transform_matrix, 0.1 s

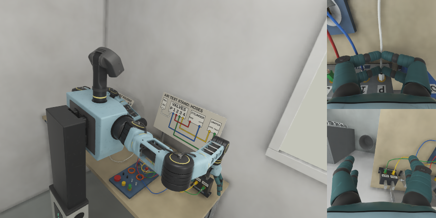R 324 -507 218, -1 0 -100, -21 98 0, 112, tips 19 -66 131, 19 66 131, -19 66 131, -19 -66 131. L 402 44 45, 10 1 -99, 2 100 1, 0, tips 19 7 110, 19 -8 110, -19 -7 110, -19 7 109. Base. Camera -380 -732 856, 72 57 -39, 66 -73 15
right matrix: -0.978 -0.210 -0.006 0.324 -0.210 0.978 0.003 -0.507 0.005 0.004 -1.000 0.218; gripper: 0.112; thumb: 0.019 -0.066 0.131; index: 0.019 0.066 0.131; middle: -0.019 0.066 0.131; ring: -0.019 -0.066 0.131
left matrix: -0.995 0.022 0.100 0.402 0.022 1.000 0.005 0.044 -0.100 0.007 -0.995 0.045; gripper: 0.000; thumb: 0.019 0.007 0.110; index: 0.019 -0.008 0.110; middle: -0.019 -0.007 0.110; ring: -0.019 0.007 0.109
base: 0.000 0.000 0.000

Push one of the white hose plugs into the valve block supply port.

right matrix: -0.978 -0.210 -0.005 0.324 -0.210 0.978 0.003 -0.507 0.005 0.004 -1.000 0.218; gripper: 0.111
left matrix: -0.995 0.021 0.101 0.401 0.022 1.000 0.005 0.044 -0.101 0.007 -0.995 0.045; gripper: 0.019; thumb: 0.019 0.018 0.109; index: 0.019 -0.019 0.109; middle: -0.019 -0.019 0.109; ring: -0.019 0.019 0.109
